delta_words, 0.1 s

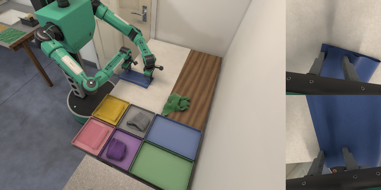R -120 994 1037, 5 99 11, -42 12 -90, 43. L 56 994 949, 5 99 11, -42 12 -90, 42. Base. Camera 1013, 0 79 61, 100 0 0

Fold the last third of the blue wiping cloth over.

R right 1 down 2 away 2 tipnear 3 tipleft 1 L right 1 down 2 away 2 tipnear 3 tipleft 1 open 1 B500500500
